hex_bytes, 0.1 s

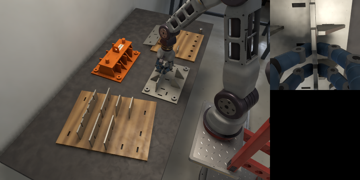R 159 763 817, 0 100 0, -91 0 40, 0, tips 18 -8 145, 18 8 145, -18 8 146, -18 -7 146. Base. Camera 840, 0 75 66, 100 0 0

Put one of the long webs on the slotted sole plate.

80280281F82580E80DFFF800800800800800800800800800800800800800800800
